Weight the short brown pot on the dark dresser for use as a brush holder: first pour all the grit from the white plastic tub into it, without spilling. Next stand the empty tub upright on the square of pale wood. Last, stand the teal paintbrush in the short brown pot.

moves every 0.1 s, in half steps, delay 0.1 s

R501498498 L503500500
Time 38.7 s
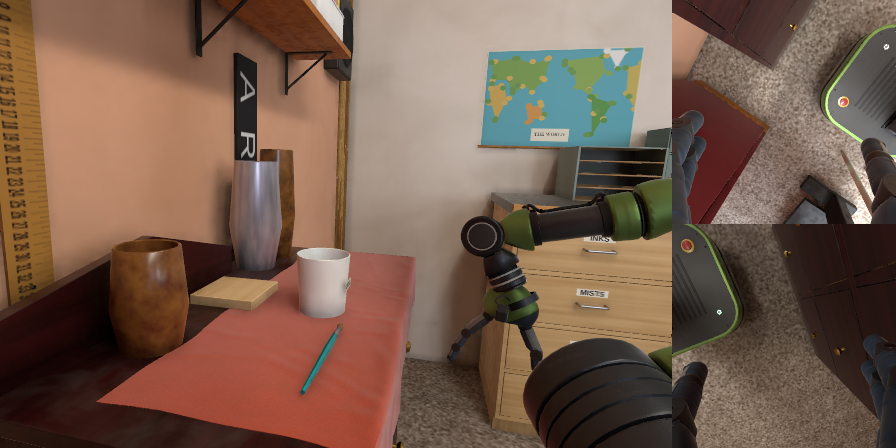C509 R576591417483599495413488549126t500425646i512574647m488574647e644503396 L548591304487599511596510525126t500575645i512426647m488426647e619503291

R501488498500502503500
R497472497500504506500
R491448498500510513500
R482424500499518520500 L501498498
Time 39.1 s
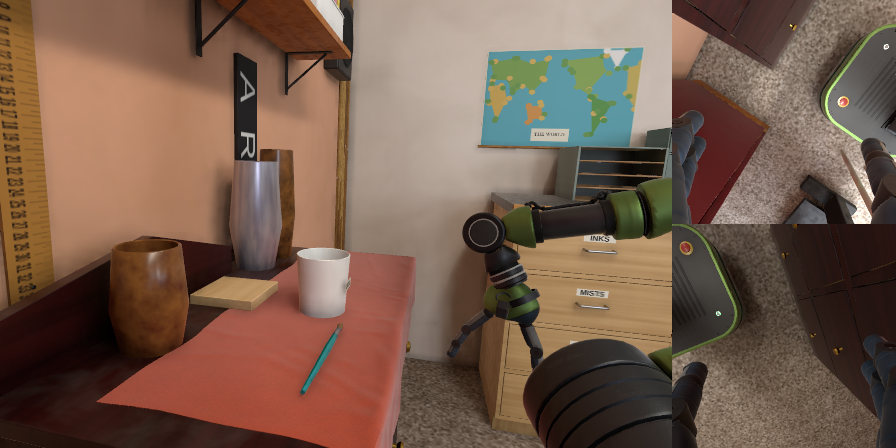C509 R576589416482598495414486550126t500425646i512574647m488574647e645503396 L549591304487599511596509525126t500575645i512426647m488426647e619503291

R468398504497526529500
R453380510493536539500
R436370517490542546500
R425368523486548551500
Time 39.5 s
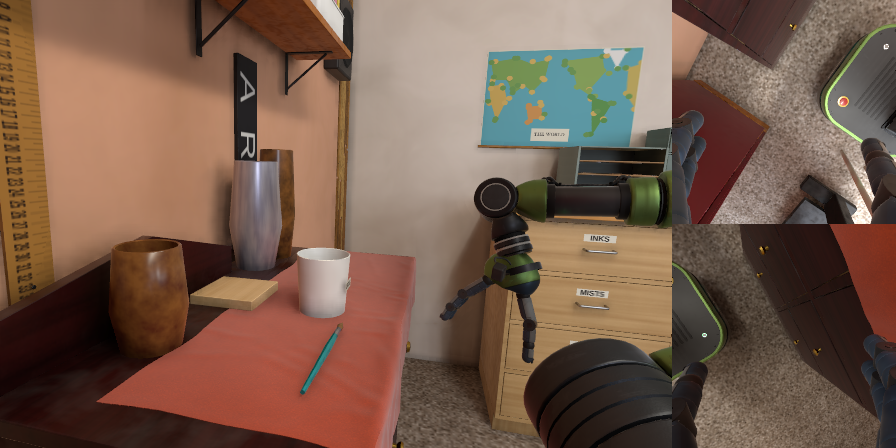C509 R570572417465594498426474562126t500425646i512574647m488574647e652502392 L549591304487599511596509526126t500575645i512426647m488426647e619503291

R420370524481550550500
R414374524477550552500
R412378520472548552500
R412382517469548552500
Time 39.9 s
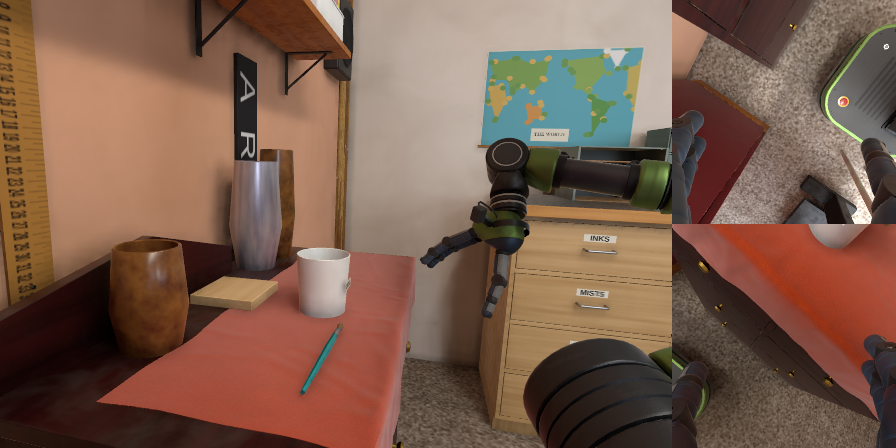C509 R556551421441580502455465582126t500425646i512574647m488574647e654502389 L548591304487599511596509526126t500575645i512426647m488426647e619503291

R414382509465546551500
R416382500460544550500
R418378488459538549500
R422374478457532545500
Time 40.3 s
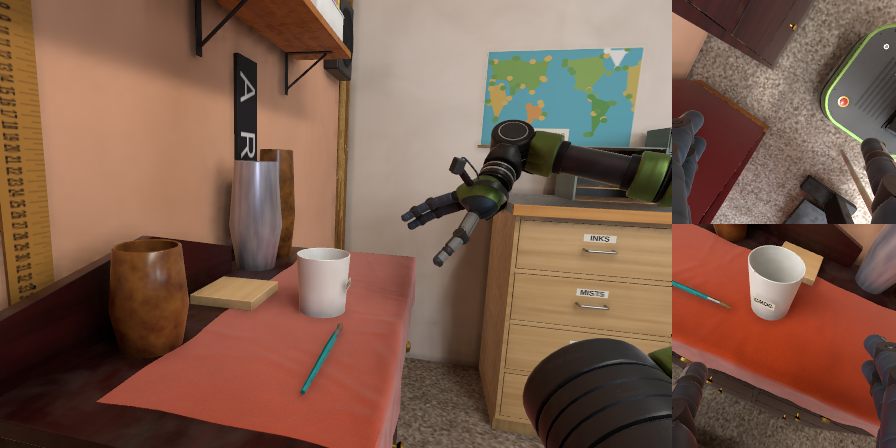C509 R541532423422562506488475596126t500425646i512574647m488574647e654502389 L548591304487599511596509526126t500575645i512426647m488426647e619503291

R428376473462524539500
R438384474469518531500
R450404481478510520500
R463428487486506514500
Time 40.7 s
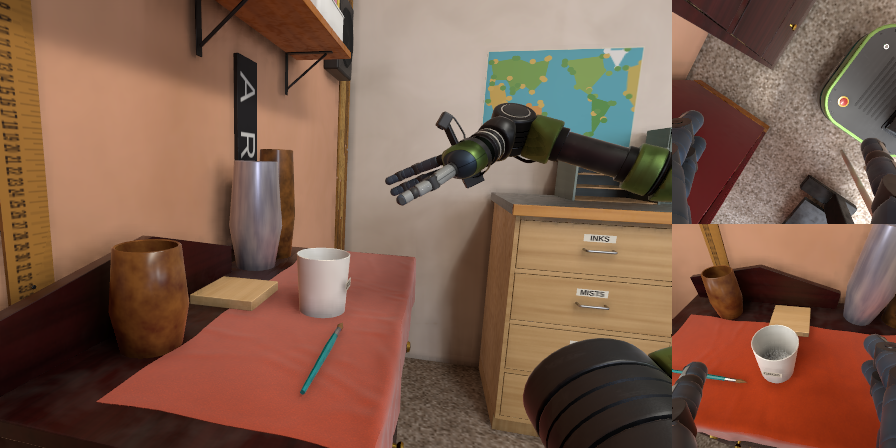C509 R529512419411546507505495600126t500425646i512574647m488574647e653502391 L548591304487599511596509526126t500575645i512426647m488426647e619503291

R478454495
R490474497
hold
R501496498
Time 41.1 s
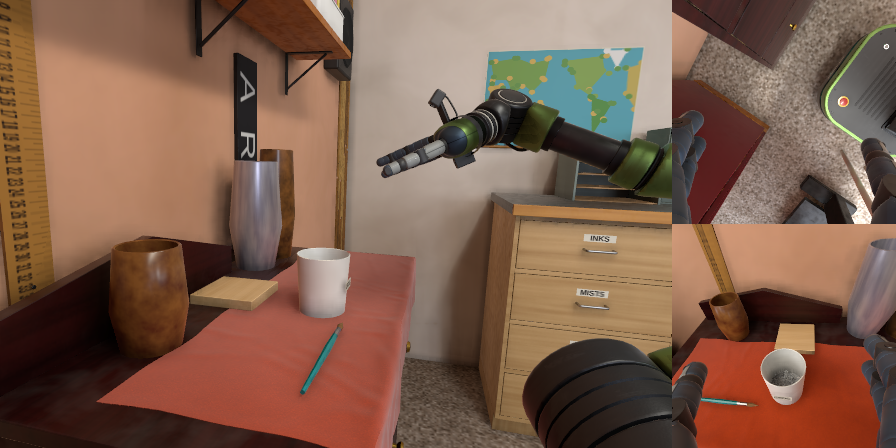C509 R524504418410543506507500600126t500425646i512574647m488574647e650503393 L548591304487599511596509526126t500575645i512426647m488426647e619503291

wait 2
L502500501
R503508500e500508500 L502508501e500508500
R503520500e500520500 L502520501e500520500
R503536500e500538500 L501536498e500538500
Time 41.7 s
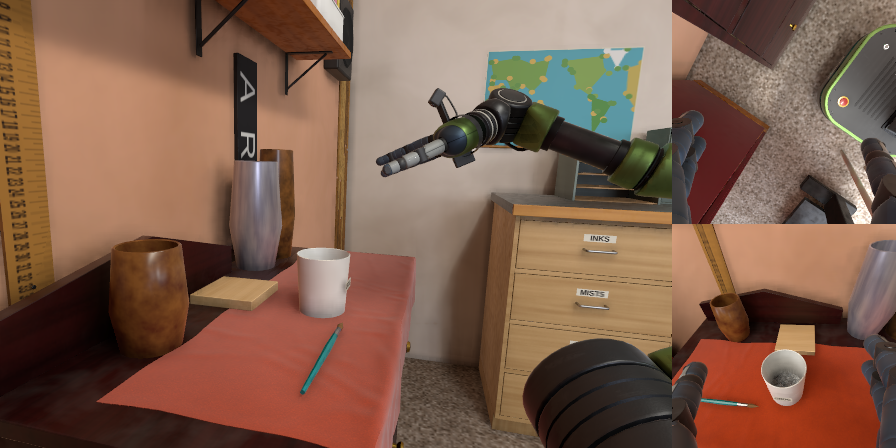C509 R524504418410542506507500600126t500425646i512574647m488574647e650503393 L548591304487599511596509526126t500575645i512426647m488426647e619503291

R503550500e500550500 L501550498e500550500
R503564500e501556498 L501564498e497556500
R503564500e501556498 L502564501e497556500
R503562500e501554498 L502560501e497556500
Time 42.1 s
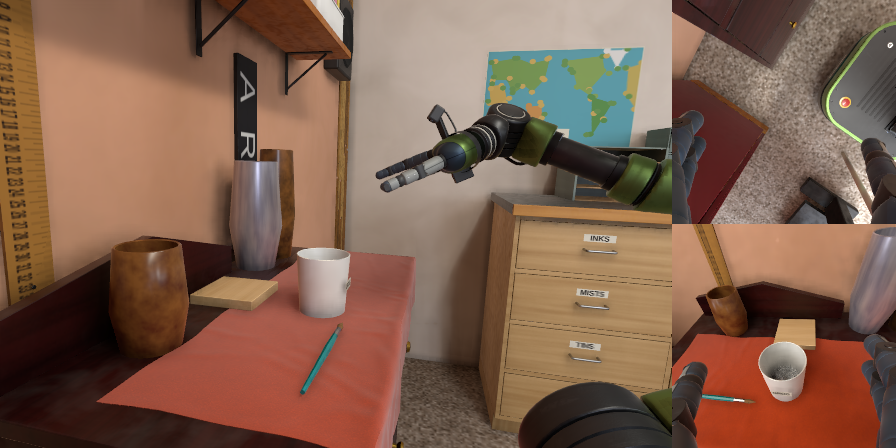C509 R524512418410542506507500600126t500425646i512574647m488574647e650510393 L549599304487599511596509526126t500575645i512426647m488426647e619510291

R503556500e500554500 L503554500e500554500
R503554500e500554500 L501554498e500554500
R503552500e500554500 L501554498e500554500
R503552500e500554500 L501554498e500554500
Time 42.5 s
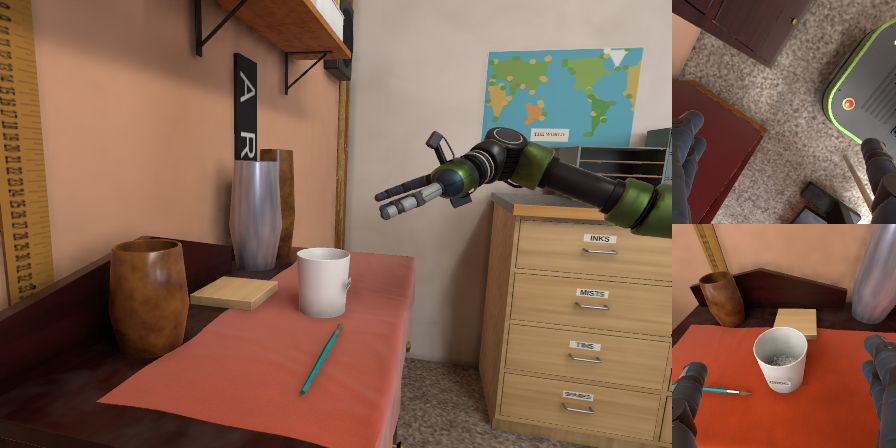C509 R524522418410542506507500600126t500425646i512574647m488574647e650519393 L549609304487599511596509526126t500575645i512426647m488426647e618519291

R501552498e500554500 L503552500e500554500
R501552498e500554500 L503552500e500554500
R501552498e500554500 L503552500e500554500
R503550500e500554500 L502552501e500554500
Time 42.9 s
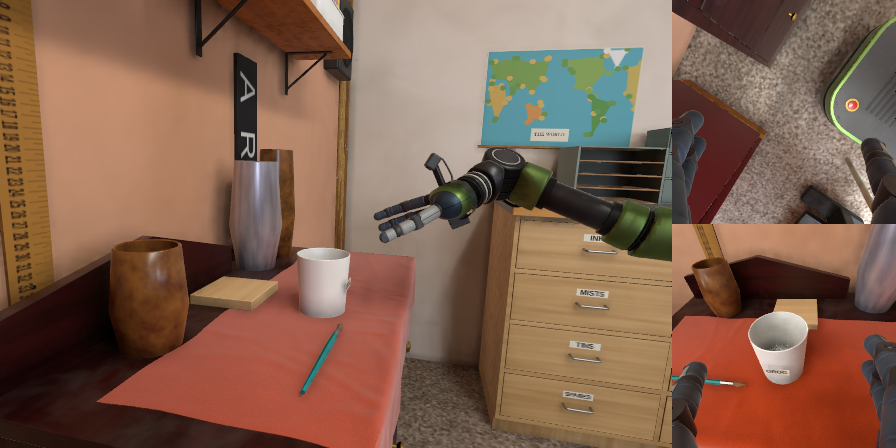C509 R524531418410542506507500600126t500425646i512574647m488574647e650528393 L549618304487599511596509526126t500575645i512426647m488426647e618528291

R503550500e500554500 L500550500e500554500
R503544500e497554500 L500544500e503554500
R503534500e496548502 L501532498e506546500
L503518500
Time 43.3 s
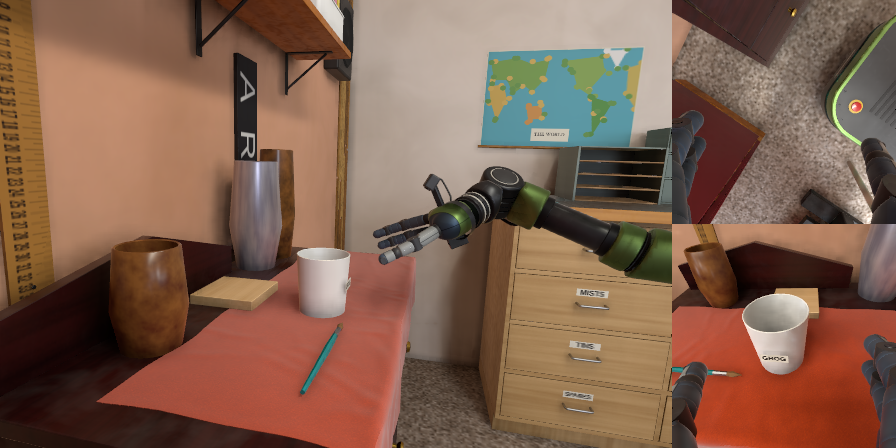C509 R525539418410542506507500600126t500425646i512574647m488574647e650536393 L548626304487599511596509525126t500575645i512426647m488426647e618537291

hold
hold
hold
hold
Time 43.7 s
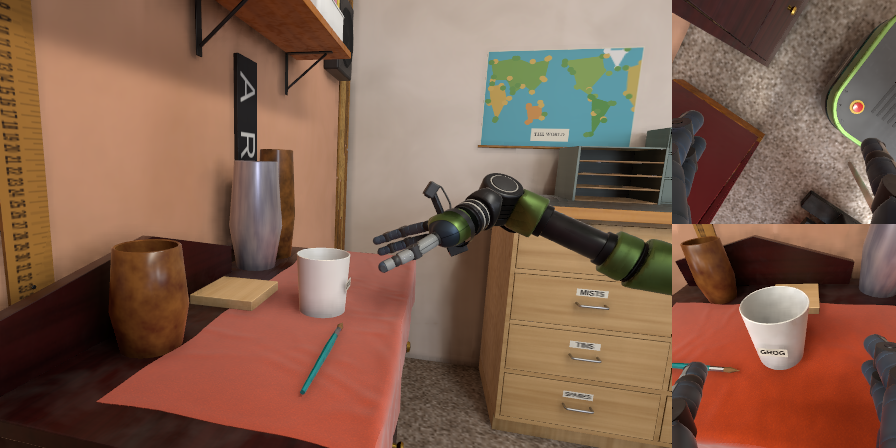C509 R525541418410542506507500600126t500425646i512574647m488574647e650540393 L549628304487599511596509526126t500575645i512426647m488426647e619541291

R487506500t500505500i500495500m500495500
R473514498
R447528497
R430540496t500504500i500496500m500496500
R413550495497500500500t500502500i500499500m500499500
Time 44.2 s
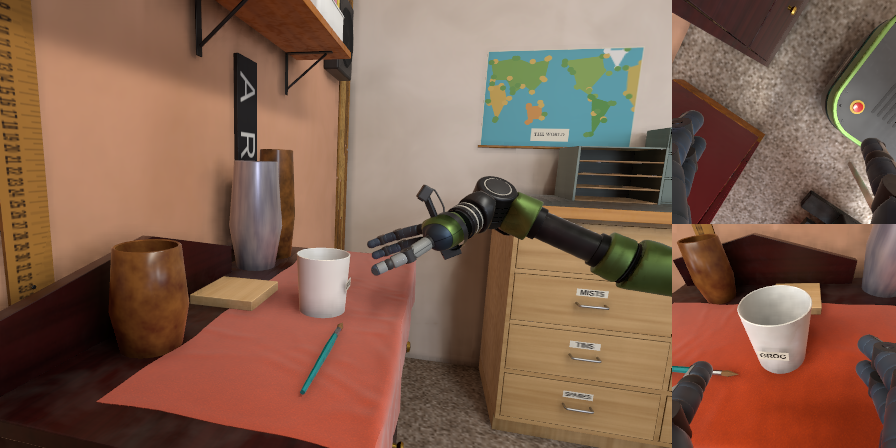C509 R521543418410542506507500600122t500430646i512569647m488569647e647540394 L549628304487599511596509526126t500575645i512426647m488426647e619541291

R407552495t500511503i500492502m500492502
R414546496t500502500i500499500m500499500
R429536497t500510502i500492502m500492502
R446526499t500497498i500501499m500501499
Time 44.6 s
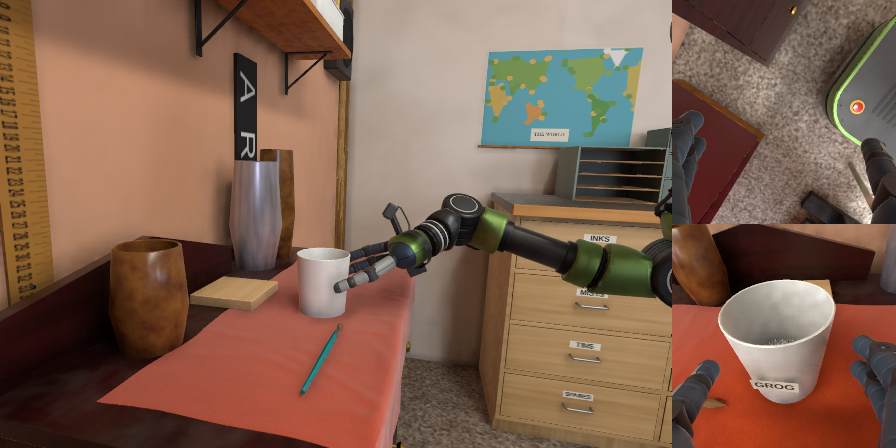C509 R506552417410542506507501600110t500437647i512564648m488564648e637541399 L549629304487599511596509526126t500575645i512426647m488426647e619541291

R460518500t500503500i500497500m500497500
R476512501t500495498i500504498m500504498
Ri500503499m500503499
Rt500496499
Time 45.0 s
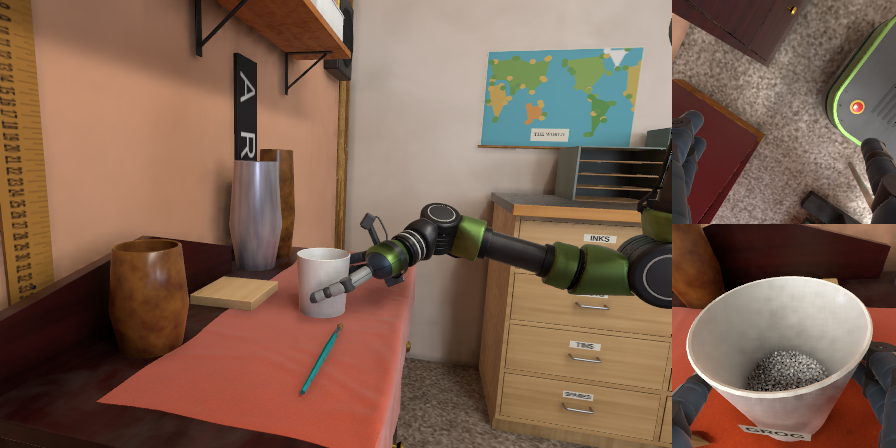C509 R498556417410542506507501600107t500438647i512562648m488562648e630540402 L549629304487599511596509526126t500575645i512426647m488426647e619541291

hold
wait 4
R503496500
hold
hold
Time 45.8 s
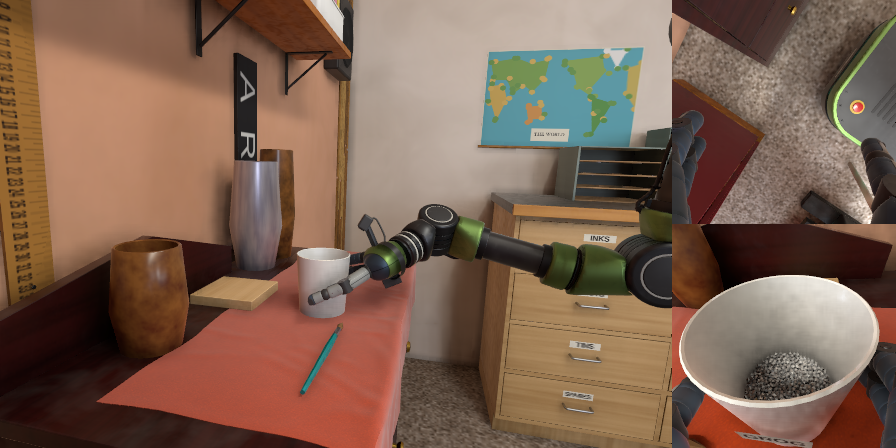C509 R497556417410542506507501600114t500434646i512565647m488565647e630540402 L549629304487599511596509526126t500575645i512426647m488426647e619541291

hold
Rt500504500i500497500m500497500
Rt500505500i500496500m500496500
Rt500505500i500496500m500496500
Rt500505500i500496500m500496500
Rt500505500i500496500m500496500
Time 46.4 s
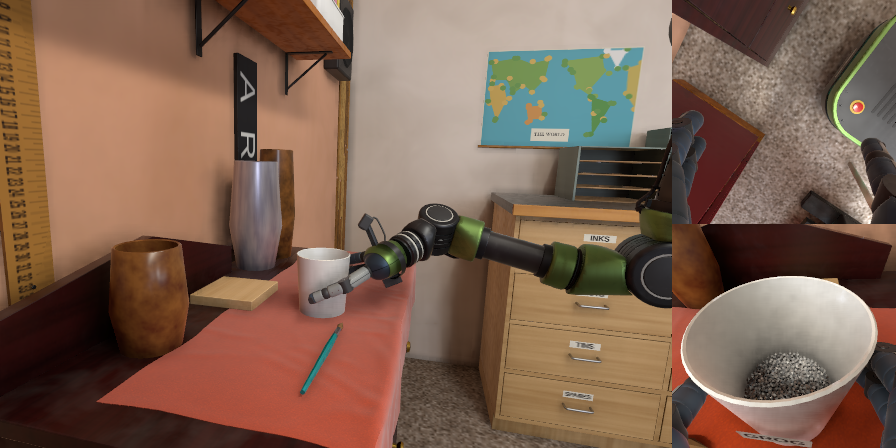C509 R498556417410542506507501600106t500438646i512561647m488561647e630540402 L549629304487599511596509526126t500575645i512426647m488426647e619541291

R503500500t500505500i500496500m500496500
Rt500505500i500496500m500496500
Rt500505500i500496500m500496500
Rt500505500i500496500m500496500
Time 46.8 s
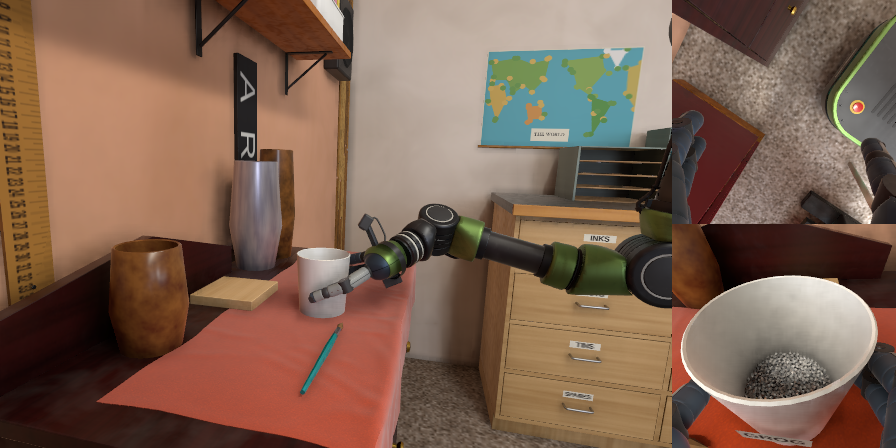C509 R498556417410542506507501600096t500444646i512557647m488557647e630540402 L549629304487599511596509526126t500575645i512426647m488426647e619541291

Rt500505500i500496500m500496500
Rt500505500i500496500m500496500
Rt500505500i500496500m500496500
Rt500505500i500495500m500495500
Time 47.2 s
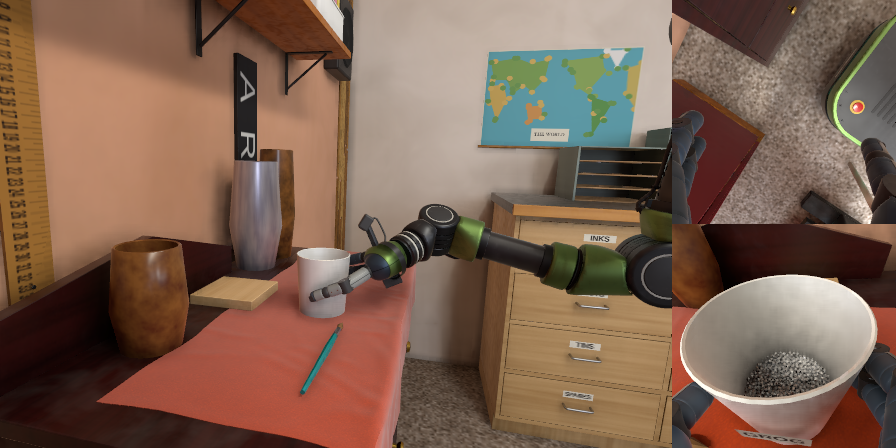C509 R498556417410542506507501600086t500450646i512553647m488553647e630540402 L549629304487599511596509526126t500575645i512426647m488426647e619541291

Rt500501500i500495500m500495500
Rt500499500i500495500m500495500
Rt500503500i500499500m500499500
Rt500508500i500497500m500497500
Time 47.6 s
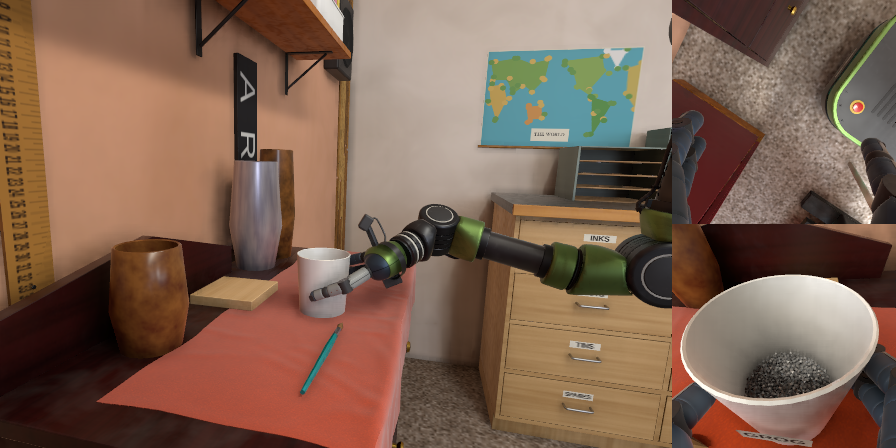C509 R498556417410542506507501600081t500451645i512549647m488549647e630540402 L549629304487599511596509526126t500575645i512426647m488426647e619541291

Rt500513499i500495500m500495500
Ri500493500m500493500
Rt500512499i500491500m500491500
R502496501
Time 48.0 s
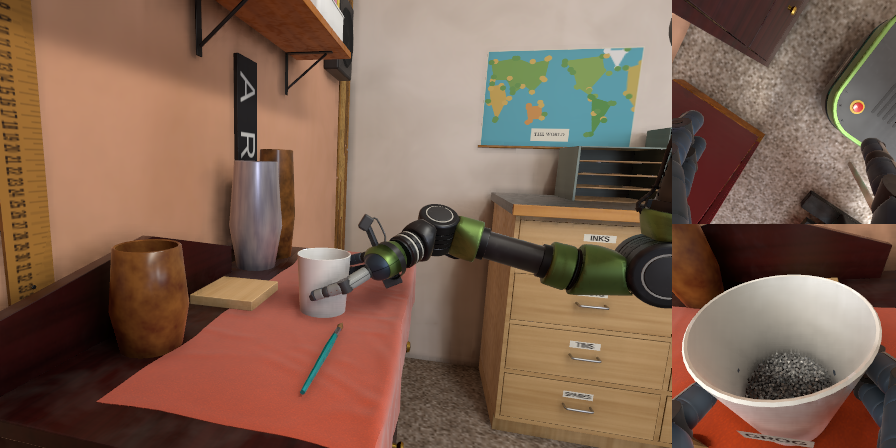C509 R498556417410542506507501600078t500454645i512549647m488549647e630540402 L549629304487599511596509526126t500575645i512426647m488426647e619541291

R500484500
R497468500
R483444499503500500500
R466426500506500500500
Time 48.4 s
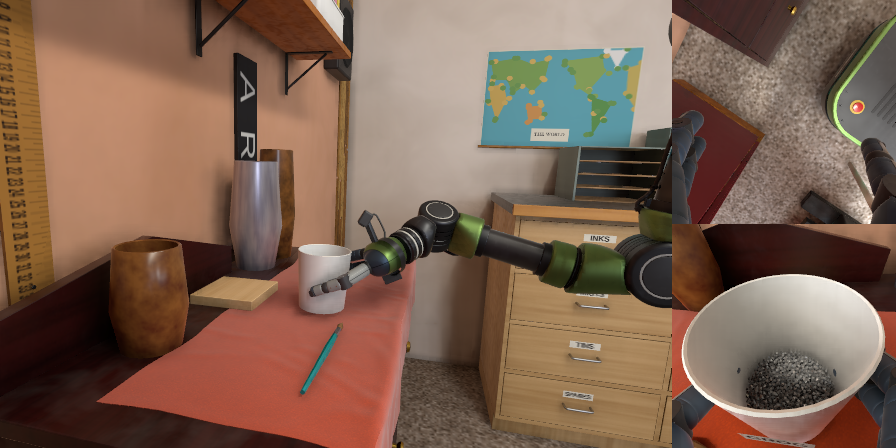C509 R497553417410542506507501600078t500454645i512549646m488549647e630540402 L549629304487599511596509526126t500575645i512426647m488426647e619541291

R438412500516502500500
R413408497523500498500
R389410495531500497500
R376416495535500496500
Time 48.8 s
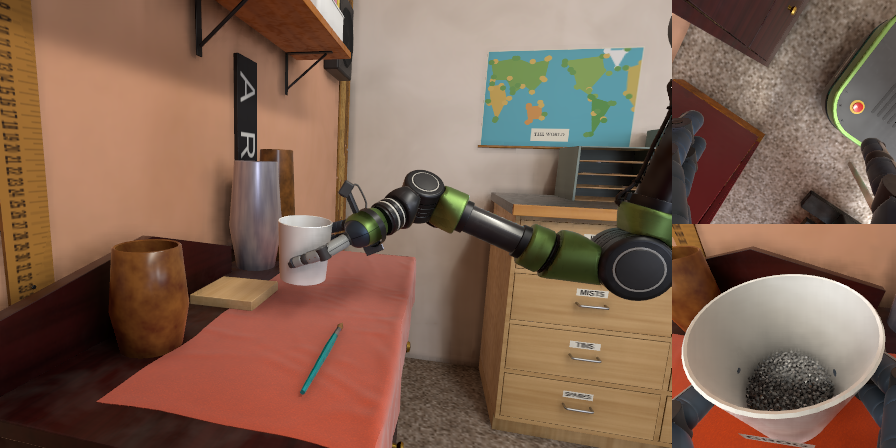C509 R487540417410542510507492599078t500454645i512549646m488549647e620538404 L549629304487599511596510526126t500575645i512426647m488426647e619541291

R367424493539502497500
R364430490541502495500
R364438484542500496500
R368444480542500496500
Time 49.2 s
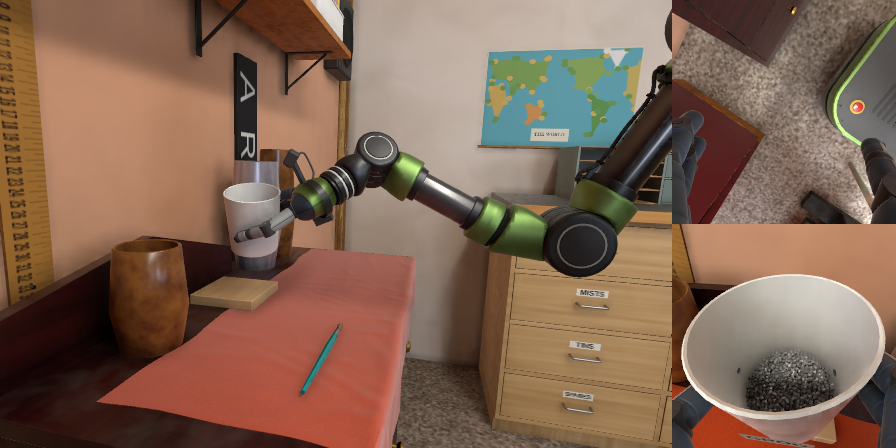C509 R464528417411541519507470595078t500454645i512549646m488549647e598530407 L549629304487599511596509525126t500575645i512426647m488426647e619541291

R383454471539500497500
R403464465537500497500
R434478463529500496500
R462488465523500498500
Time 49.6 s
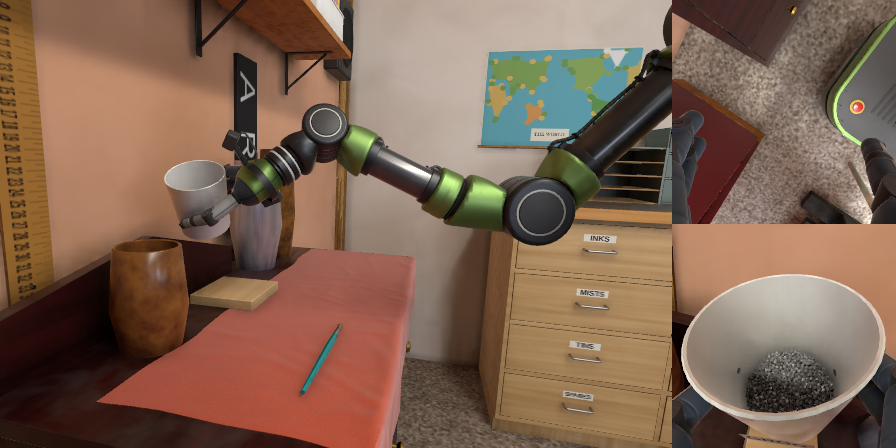C509 R445521413412538528506450586078t500454645i512549646m488549647e579518405 L549629304487599511596509526126t500575645i512426647m488426647e619541291

R484496476
hold
hold
hold
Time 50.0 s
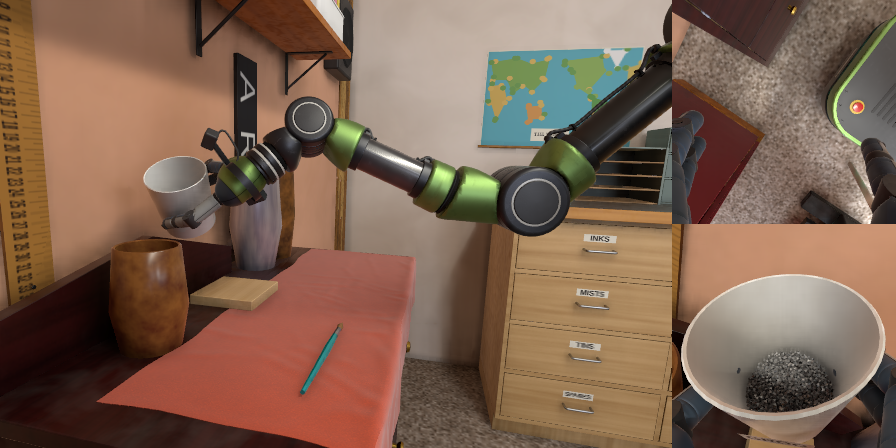C509 R441520409412536531506444582078t500454645i512549646m488549647e574514402 L549629304487599511596509526126t500575645i512426647m488426647e619541291

hold
hold
R504496495511500499500
R505496491524502497500
R504494483542502496500
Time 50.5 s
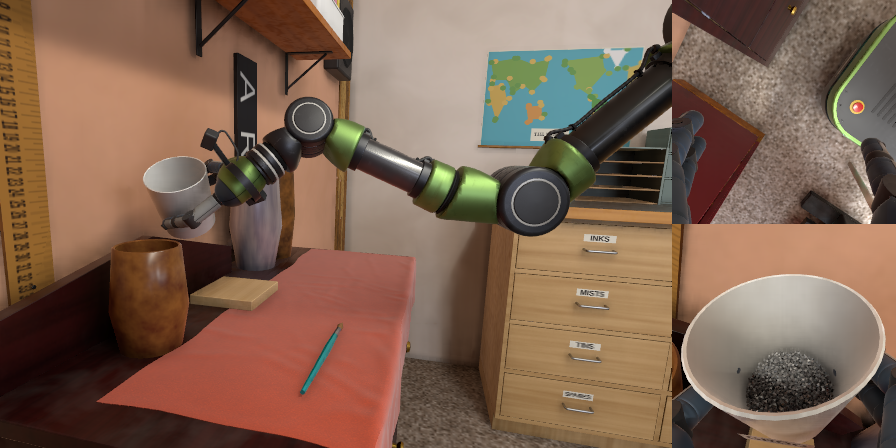C509 R441521409412536531506443582078t500454645i512549646m488549647e574514401 L549629304487599511596509526126t500575645i512426647m488426647e619541291

R504492477556502495500
R502492470565502495500
R502490467570502494500
R502490467569502496500
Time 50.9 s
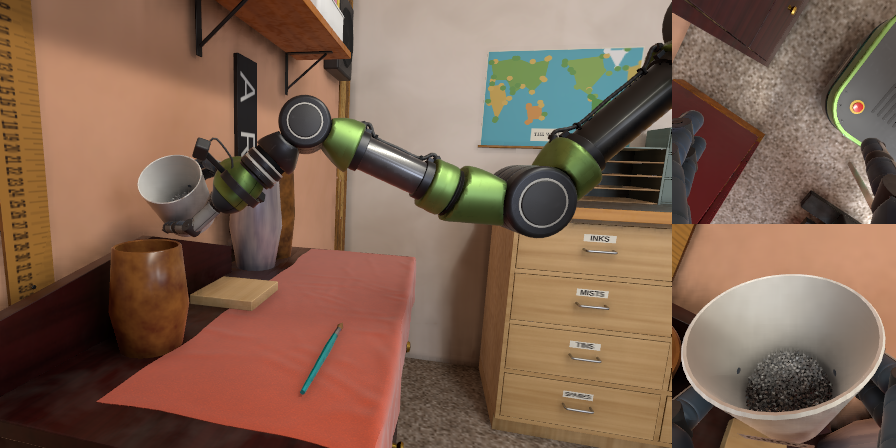C509 R441520406413528541504423563078t500454645i512549646m488549647e574514396 L549629304487599511596509526126t500575645i512426647m488426647e619541291

R502490467568500494500
R502492470562500495500
R503492471556500495500
R502492476549502497500
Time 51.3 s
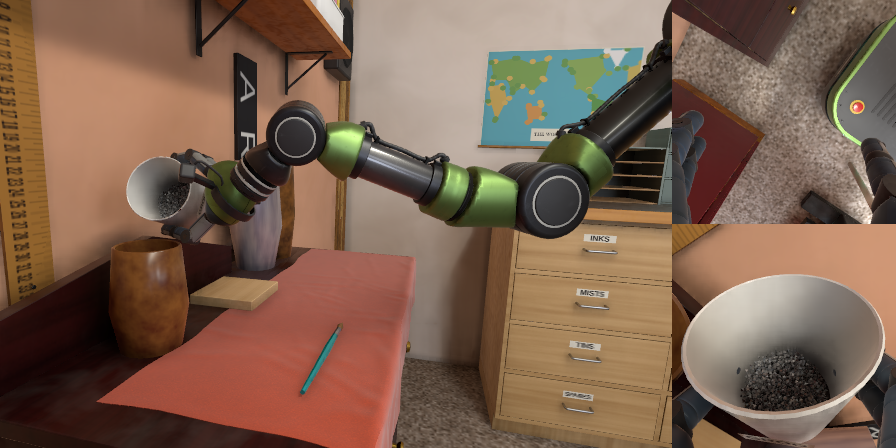C509 R441518401414514549502404530078t500454645i512549647m488549647e573512389 L549629304487599511596509526126t500575645i512426647m488426647e619541291

R502488479545500499500
R501488480541500498500
R501488483538500498500
R502490486531502497500
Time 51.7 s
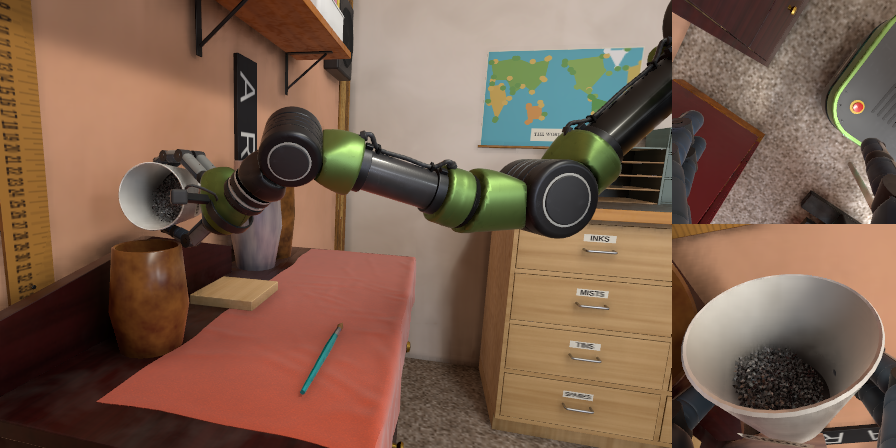C509 R441517397414501551500400503078t500454645i512549647m488549647e573511385 L549629304487599511596509526126t500575645i512426647m488426647e619541291

R503494490524502499500
R504494493517500499500
R502494494514500499500
R502494494513500500500
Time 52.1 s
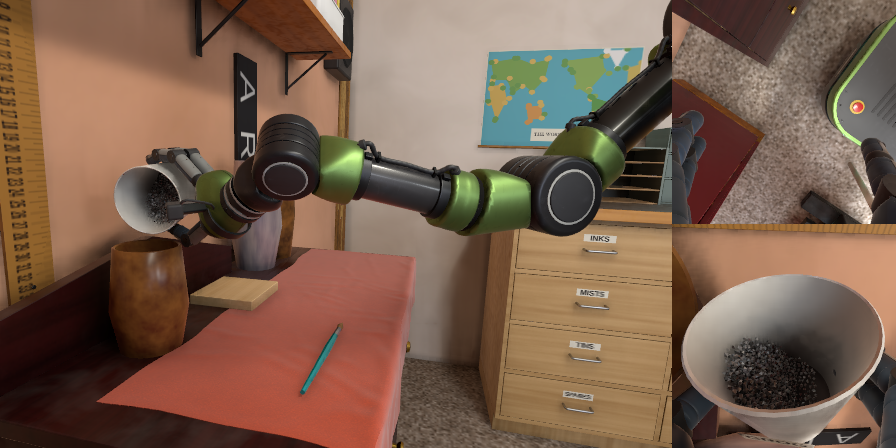C509 R441516395415494552499401487078t500454645i512549647m488549647e572510383 L549629304487599511596509526126t500575645i512426647m488426647e619541291

R502494494513500500500
R502494494513500500500
R502492494514500499500
R502492494514500499500
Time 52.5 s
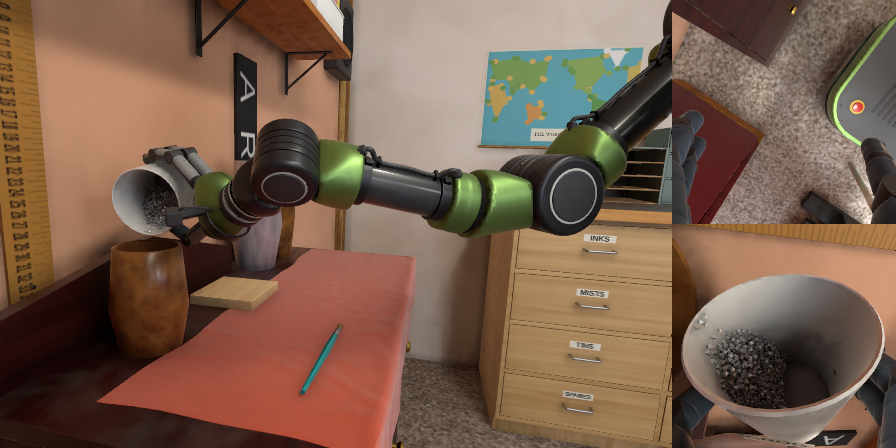C509 R441515393414490551499402480078t500454645i512549647m488549647e572510382 L549629304487599511596509526126t500575645i512426647m488426647e619541291

R502494494514500499500
R504494495513500500500
R502494494513500500500
R502492494513500500500
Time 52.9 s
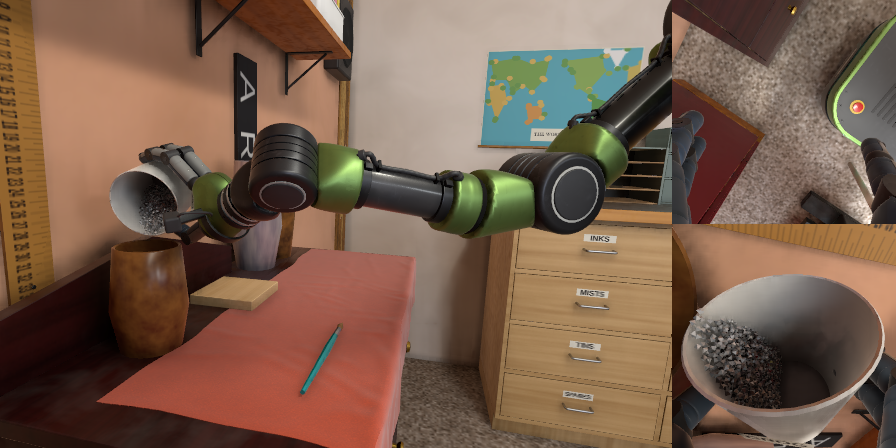C509 R440514392414487550498404472078t500454645i512549647m488549647e572509381 L549629304487599511596509526126t500575645i512426647m488426647e619541291

R502494494511500499500
R502494494511500499500
R502494494513500498500
R502494494514500499500
